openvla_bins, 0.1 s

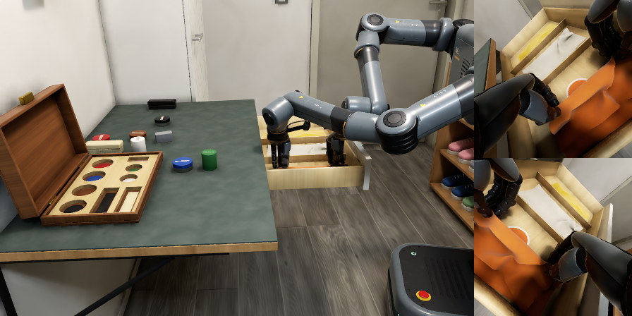R 327 18 1352, 5 97 25, -15 -24 96, 0, tips 20 40 123, 24 56 125, 6 54 123, -14 60 121. L 156 27 1353, 5 97 25, -12 26 -96, 0, tips 20 -40 123, 24 -56 124, 6 -54 123, -14 -59 121. Base. Camera 1296, -4 -91 -41

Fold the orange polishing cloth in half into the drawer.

128 128 129 128 121 125 0 128 128 128 128 128 128 128 128 128 128 128 128 128 128 129 128 128 128 0 128 128 128 128 128 128 128 128 128 128 128 128 128 128 128
